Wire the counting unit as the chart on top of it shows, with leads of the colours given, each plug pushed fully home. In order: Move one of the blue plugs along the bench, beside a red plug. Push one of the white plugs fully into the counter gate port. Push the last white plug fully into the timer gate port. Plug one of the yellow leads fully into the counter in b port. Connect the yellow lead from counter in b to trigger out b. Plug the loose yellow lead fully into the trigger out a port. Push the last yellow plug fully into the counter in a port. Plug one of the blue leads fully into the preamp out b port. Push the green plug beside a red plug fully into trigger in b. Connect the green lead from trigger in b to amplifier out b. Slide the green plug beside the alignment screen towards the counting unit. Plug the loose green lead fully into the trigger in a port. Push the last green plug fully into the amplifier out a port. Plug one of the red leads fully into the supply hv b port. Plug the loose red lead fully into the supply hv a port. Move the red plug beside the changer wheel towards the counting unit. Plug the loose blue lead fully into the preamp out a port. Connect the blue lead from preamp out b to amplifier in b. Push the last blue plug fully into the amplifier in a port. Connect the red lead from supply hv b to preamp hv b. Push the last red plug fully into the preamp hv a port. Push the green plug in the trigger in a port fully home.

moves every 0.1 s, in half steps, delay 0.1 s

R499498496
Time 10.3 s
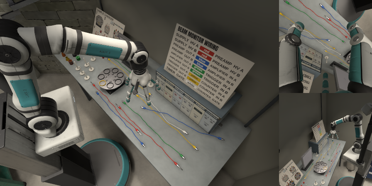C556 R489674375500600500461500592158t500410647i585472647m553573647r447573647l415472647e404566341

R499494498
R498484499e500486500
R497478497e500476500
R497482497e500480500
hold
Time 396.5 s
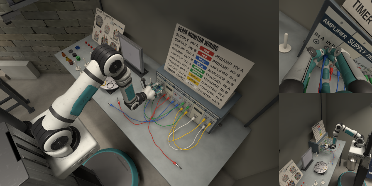C556 R517728418571529564557530424009t500489646i511496646m507510646r492512647l488496647e460610365

Rt500515491i481506486m488484487r512481486l521507486
Rt500516490i479507485m487483486r513479485l523508485
R499498498499502502500t500517489i478507484m486482484r514479483l524508484
R500496500495504505500
R502494501495506505500t500514491i481506487m488485487r512481486l520507486
R505496505t500512493i485505490m490488490r509484489l517506489
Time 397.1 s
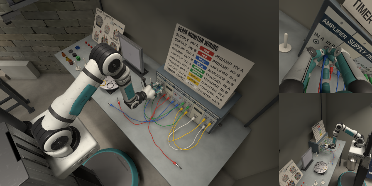C556 R517728418571532563555530422008t500489646i511496646m507510646r493511647l488496647e459608365

R510498505t500513492i482506488m489486488r511482487l519506487
R513498509500500500500t500515491i480507486m488484486r512480485l521507486
R515498510t500517490i478507485m486482485r514478483l524507484
R516498512
R515498510
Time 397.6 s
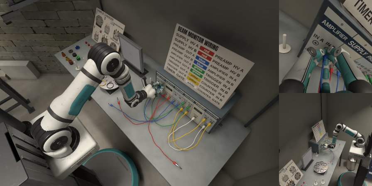C556 R518728419571533562554529421008t500489646i510497646m507510645r492512647l488496646e458608365

Ri479507485m487482485
hold
hold
R509498504t500511494i485505491m491488491r510486490l516505490
R506498500t500503499i496501498m498497498r503496498l504501498
R504498499t500499500i501500500m500501500r500501500l499500500
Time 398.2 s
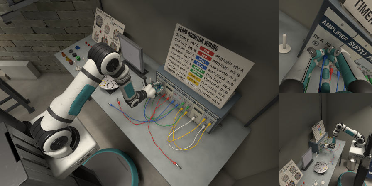C556 R518728419571533562554529421009t500489647i511496646m507510646r492512647l487496647e458608365

R503498497m500501500
R501500496t500499499i501500499r500500499
R498500494m501501499r500500499l500500499
R495500491t500497499i503499499m502503499r498503499l497499499
R490496486t500498500i502500500m501502500r499501500l499500499
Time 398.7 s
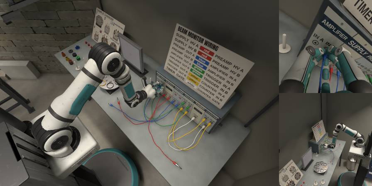C556 R518728419572533562554529421013t500486647i513495646m508511645r491513647l485495647e458608365

R482488482495500505500t500495500i505499500m503504501r497504500l496499500
R480476483489500512500t500492500i508498501m505506501r496505500l494498500
R482462482484500517500t500490500i510497501m507509501r494507500l491497500
R484452482479500523500t500490500i511496501m507510501r494508500l490497500
R482444480476500526500m505507500
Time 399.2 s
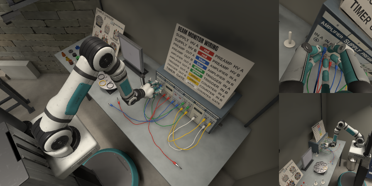C556 R513723415568545558551527419031t500476646i522493646m514519646r486519646l478493646e454598361

R478442481478498525500m503503500
R476454480483486513500m501501500
R472472475487472499500i501500500
R463490473490466495500
R453498474493466496500
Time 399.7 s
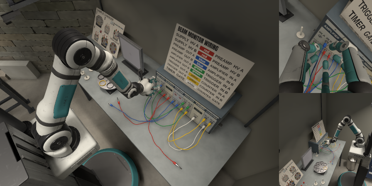C556 R505712409553562558562518424043t500471646i528491647m517524646r483524646l472491646e443579346

R449504475495466497500
R446510478493464498500
R444514479494464500500
R440518478494466502500
R438524478495466504500
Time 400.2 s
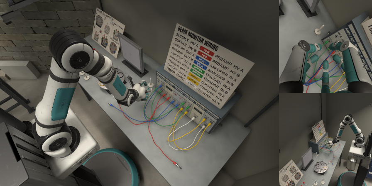C556 R491715404535565567582513445043t500471646i528491647m517524646r483524646l472491646e444577342

R437528483495464504500
R437530483493464506500
R437530485494464508500
R440532486496464507500
R442534487498466507500
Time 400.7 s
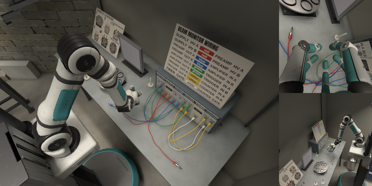C556 R473723400509570571595515474043t500471646i528491647m517524646r483524646l472491646e448580342

R447536488498466507500
R449536488498464507500
R451534489498464507500
R452534491498466507500
R454534492500466506500
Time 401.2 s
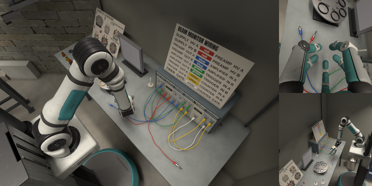C556 R457734397481571568598520506043t500471646i528491647m517524646r483524646l472491646e456587346

R459532493500464506500
R466532497501464504500
R468532499501464504500
R470530498501464502500
R475528499502464501500
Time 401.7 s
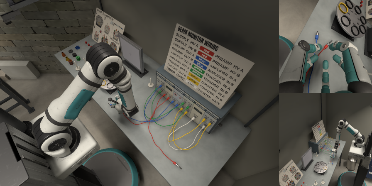C556 R446743397457570557589524538043t500471646i528491647m517524646r483524646l472491646e462597352

R479526500502464499500
R484526501502466499500
R490522501501470498500
R494516500501476498500
R496506499502486499500
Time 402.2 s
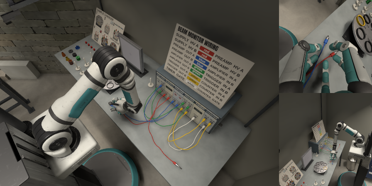C556 R442750397442570542574523564043t500471646i528491647m517524646r483524646l472491646e464606358

R499500498
hold
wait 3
R500498500
hold
hold
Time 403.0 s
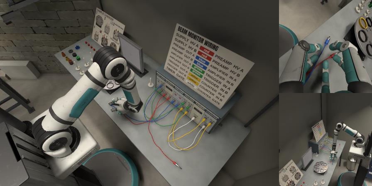C556 R441751397440569540571522567043t500471646i528491647m517524646r483524646l472491646e464607359

R499498498
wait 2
R484500509
R466500520
R459502522
R460502522
R462502519
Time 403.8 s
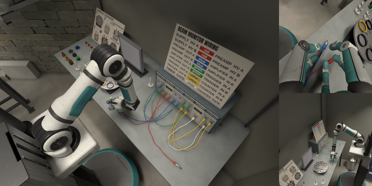C556 R436751401440569540571522567043t500471646i528491647m517524646r483524646l472491646e460607363

R464502519
R473508516
R482514511500500500500
R491516505
R496516499
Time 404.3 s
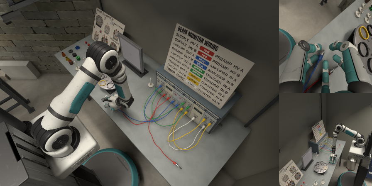C556 R428754406440569540571522567043t500471646i528491647m517524646r483524646l472491646e455609369

R499512498
R499506498t500501500i498501500m499499500r501499500l501501500
R499504498t500505500i495502500m497496500r502496500l504502500
R499504498t500508500i492503500m495494500r504494500l507503500
R500506500t500511500i490503500m494492500r505492501l509504501
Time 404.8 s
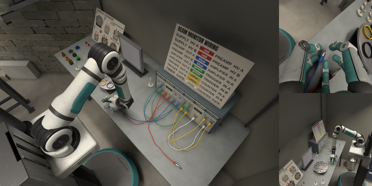C556 R427757407440569540571522567039t500472646i527492647m517523646r485522646l475491646e456612371

R499506498t500502500i497501499m499499500r500499500l501501500
R499504498t500502498i494502497m497496497r502496498l504502498
Rt500500498m498497497
Rt500505498i494502498m496494498r501494498l504504498
Rr501495499
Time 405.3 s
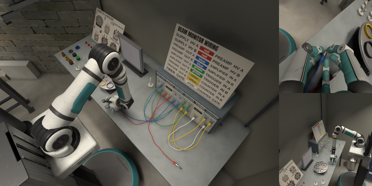C556 R427758407440569540571522567024t500480645i517495645m511516645r490517645l482492645e456613371

Ri496501498m498496499r501494498l505504498
R499490496t500505498i493502496m496494496r504491495l509506495
R499478496i494502497
R501468496t500505498i494502497m496495497r504490495l509506495
R501462496i495502497m497496497r502490495l508507495
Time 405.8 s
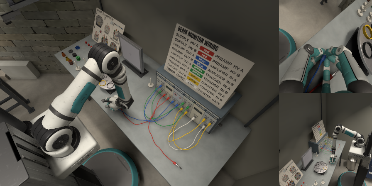C556 R427756407440569540571522567012t500486643i510496642m507510642r494515644l486492644e455612371

R499456496t500504498i495502497m497495497r502489495l508507495
R500450500i495502497m497495497r502489495l508507495
R510450507501512498500
R523454514504528493500
R531460514506534492500r502489495
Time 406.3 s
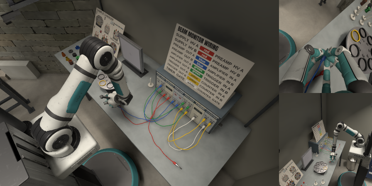C556 R428744408443570543574521564010t500488643i509497641m506509641r495515643l487491643e451601366

R535464513504536491500
R539464512504536491500
R541464511504534491500
R544466508504534491500
R548466507503534489500l508508495
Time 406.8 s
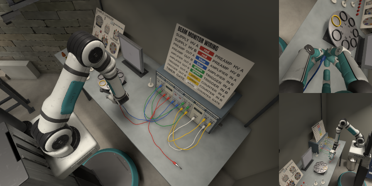C556 R439734412466572560592512537009t500488643i509497641m506509641r495515643l487491644e447589359

R552468506503536489500
R554468507503536489500i495502498
R555472505501536489500
R555472505502534491500
R559476504502534491500t500504498i495502497
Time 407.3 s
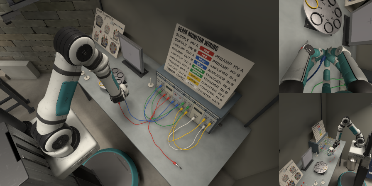C556 R454726415495573568600502505010t500488643i508497642m506509641r495515644l488491644e441582354

R563478503502536491500
R565480502502538493500
R565482502500536494500
R568484504501536496500m497495497l508508495
R568486504501538496500
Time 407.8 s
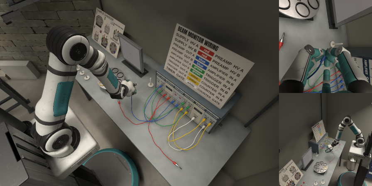C556 R472721416522572566596496472009t500488643i508497642m506509641r495515644l488491644e438579351

R566492504501538498500r503489495
R565494509502536499500
R563498509502536501500
R559502510503536503500
R555508511503536503500
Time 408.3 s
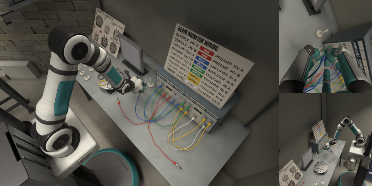C556 R491719418544571556580497441009t500488643i508497642m506508642r495515644l488492644e439581354

R552510514504536505500
R546516516504536507500r502488494
R542518517505534509500
R534516515505528509500
R522512510504520507500l509508494
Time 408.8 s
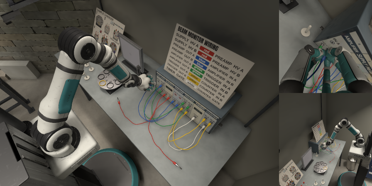C556 R505723423555572541556504418009t500488643i508497642m506508642r495515644l488491644e442587360

R509506504503512503500
hold
R499498498
hold
hold
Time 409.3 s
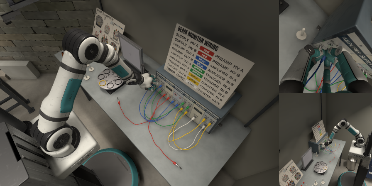C556 R508725424557573537548507412009t500488643i508497642m506508642r495515644l488492644e443590362

hold
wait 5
R511500503499500502500
R521502509495498505500
R517502510
R510498505499500502500
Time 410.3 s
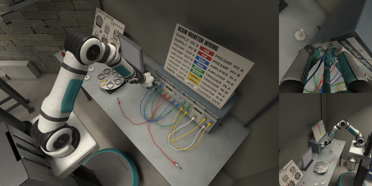C556 R511726426555575536548506413009t500488643i508497642m506508642r495515644l488492644e444591362

R505498503
R505496503
R507496502t500503499i496502498m498496498r502489495l507507495
R507494502t500502499i497501499m499498499r501491496l506507496
R507496502t500503499i496502498m498496498r502490496l507507496
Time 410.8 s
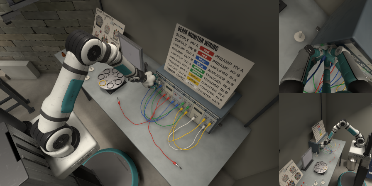C556 R512726427554576535548506413010t500488643i508497642m506509642r495515644l488491644e445591363

Rt500504498i495502497m497495497r503488495l509508495
Rt500505497i495502496r503488494l510508494
Rt500505498i494502497m497494497r504487494
Rm497494497
Ri495502497
Rt500505497i494502496m496494496
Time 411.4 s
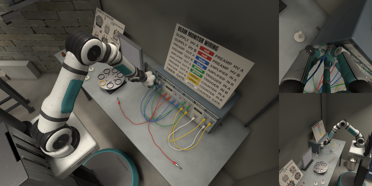C556 R512726427554576535548506413009t500488644i508497642m505508642r495515645l488492644e445591363

Rr504487493l511508494
hold
Rt500505497
hold
Rr505487493l511507493
R503498497508500491500t500502499i497501498m499496498r503490495l507506495
R500500494516498483500t500494501i507498502m504504501r497498499l498503499
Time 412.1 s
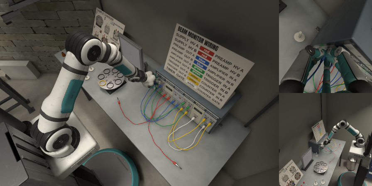C556 R512726427554576535548506413009t500488644i507497642m505508642r495515645l488492645e445591363

R496502493521496477500t500487503i515496504m509511504r492505502l489500502
R496502493526496474500t500487503i516495504m509513504r491507502l488500502
R494502493527494471500m507510503r490507502l488500502
R494502493527494471500i509497502r491505501l491501501
R493504491527496471500i506498501r497501500l497500500
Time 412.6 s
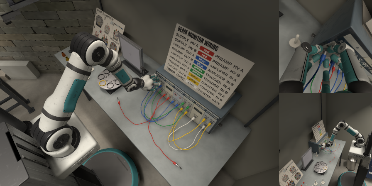C556 R512726427567555550553512416033t500475647i521493646m514520646r487521647l477492646e447596366

R493508490525496472500i502500500
R493510490522496475500l502500500
R495512489513496486500r501499500
R497512490i499500500
hold
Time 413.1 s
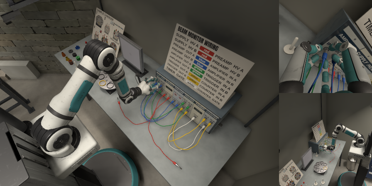C556 R510728426574529561559516421037t500474647i526492646m515521646r484522647l474492647e452609372

R499500496
Rt500502499m500499500r501499500l501500500
Rt500506499i496501500m498496500r503496500l505501500
hold
Rt500505500i495502500m497496500r503496500l505502500
Rt500504500i495502500m497496500r504496500l505502500
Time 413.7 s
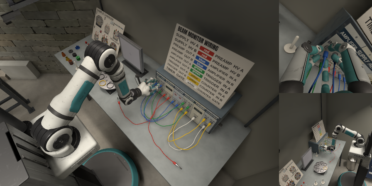C556 R510729425574529561559516421030t500478646i523492647m514519647r486519647l478493647e453610372

Rt500504500i495502500m497496500r504496500l505502500
Rt500504500i495502500m497496500r504496500l505502500
Rt500504501i495502500m497496500r503495500l506502500
Rt500504501i495502500m497496500r503495500l506502500
Rt500505500i495502500m497496500r503495499l506502499
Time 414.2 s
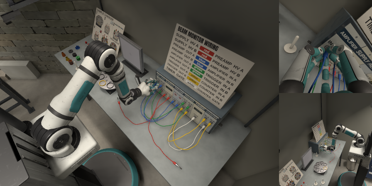C556 R510729425574529561559516421017t500484647i517495647m510514647r490514647l484495647e453610372

Rt500506499i495502499m496495499r500499499l501500499
Rt500502499i499500500m498497500r500500499
Rt500507496i491502495m495493495r506491494l510503494
Rt500512493i484505490m491487489r512483489l519506489
Rt500513492i483505489m489485488r512483488l520507488
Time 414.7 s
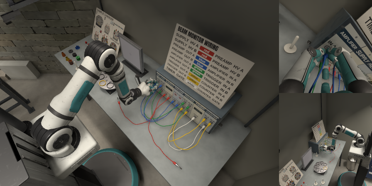C556 R510728425574529561559516421010t500488647i513496647m508511647r492512647l487496647e453610372

Rr511484489l518507489
hold
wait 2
R501498498499502502500
R502496499
R504496501t500513492i483506488m489485488r511483488l518507488
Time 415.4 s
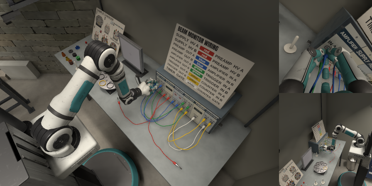C556 R510728425574530561559516421009t500488647i512496646m508510646r493511647l488496647e452610372

R509498504t500512493i484505490m489486489r510484489l517506489
R512498507t500514492i482506488m488484488r511482487l520507488
R513496509500500500500t500515491i480506487m487482486r513481485l522507486
R516496512t500517490i478507485m486481484r515479483l524508484
R518496513l524508483
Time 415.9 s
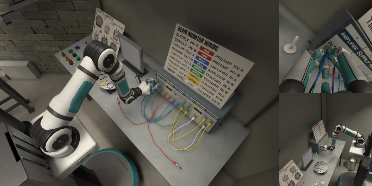C556 R511728426574531560559516421008t500489646i512497646m507510646r493511647l488496647e452610372

hold
Rt500517489
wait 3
R510498505t500509495i487504493m492489493r509488492l514505492
R507498502t500501499i499500499m499499499r501499499l502500499
R506498500t500499500i501500500m500501500r499500500l499500500
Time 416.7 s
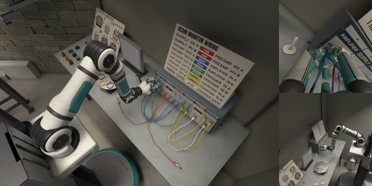C556 R511728426574531560559516421009t500489646i512497646m507511646r493511647l488496647e452610372

R503498497m500501500r500501500
R501498496t500499500m500501500r500501500
R498498494i501500499r500501499l500500499
R495496491t500496499i504499499m503504499r497503499l496499499
R490496488499500502500t500498499i502500499m501501499r499500499l498500499
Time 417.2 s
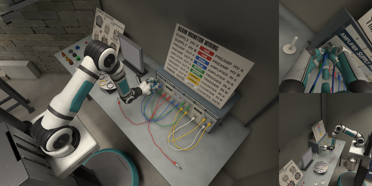C556 R511728426574530560559516421013t500486647i514496646m508512647r492513647l486495647e452610372

R485488484495500505500t500495499i504499500m503503500r497503500l495499499
R482478480491500511500t500494500i506497501m504505500r496505500l494498500
R482464480484500517500t500491501i509496502m506508501r495508501l491497501
R484452480479500523500t500490501i511496501m507509501r494509501l490496501
R482442480476500526500i508498501
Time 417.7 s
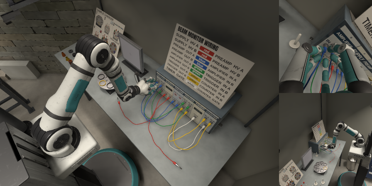C556 R507723422570543557557514419030t500477646i522493646m513519646r487519646l478493646e449600367

R481442476479502527500i504499500m503504500r497504500
R477456457490514522500t500498500
R479474433502526514500l499500500
R488492414505532511500
R499504402503534510500
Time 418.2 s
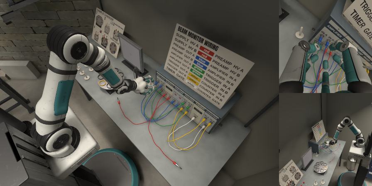C556 R501713409566561544544517412043t500471647i528491647m517524646r483524647l473491647e438580354

R507512400500534508500
R512516405500532506500
R515520406500534506500
R515526406498534507500
R517528406498534507500
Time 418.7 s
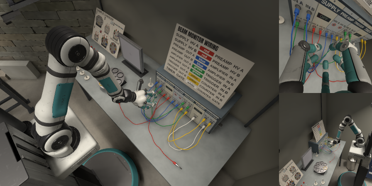C556 R504718383571566523513520403043t500471647i528491647m518524646r483524647l472491647e439578349

R518528403498534507500
R520528403497534505500
R521528405499534504500
R522530410499536504500
R523530414499536502500
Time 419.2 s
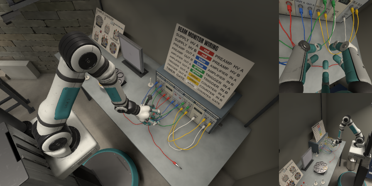C556 R509726357571571499480519404043t500471647i528491647m518524646r483524647l472491647e448581346

R521530415499536502500
R521530413499536502500
R521532415500536500500
R523536419499536498500
R522538425499534498500
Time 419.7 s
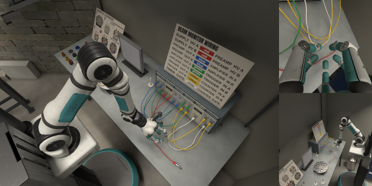C556 R516736331565572474446518418043t500471647i528491647m518524646r483524647l472491647e462591341

R522540431501534498500
R519542436501536498500
R519542443501534496500
R517540458501530496500
R513534473501526496500
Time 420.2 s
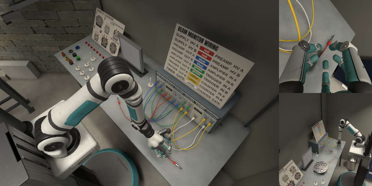C556 R520747315556570457425521437043t500471647i528491647m518524646r483524647l472491647e472600337

R507518488501514496500
R501504496
hold
hold
R513502486
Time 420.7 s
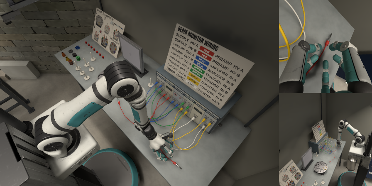C556 R522750313554570452421522444043t500471647i528491647m518524646r483524647l472491647e475606337

R525504472
R529504465
R530502466500498500500
R529502469
R527504471
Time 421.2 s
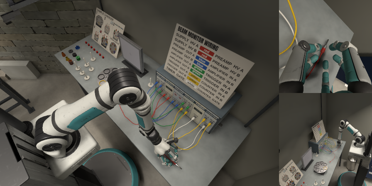C556 R529752305554570452421522443043t500471647i528491647m518524646r483524647l472491647e478607331

R521510477
R514516484
R508518491
R501516498
R500510500
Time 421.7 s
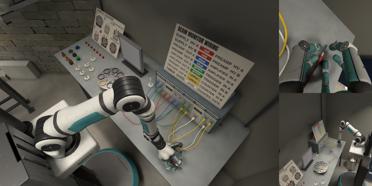C556 R534756301554570453421522443043t500471647i528491647m518524646r483524647l472491647e481611327

R498506501t500502500i498500500m499499500r501498500l502501500
R498508499t500506500i495501500m497496500r502496500l504502500
R499508498t500509500i492503500m495493500r503493501l507503501
R499508498t500511500i489504500m494491500r504492501l508504501
R499508498t500506500i495502500m494492500r501496501l503502501
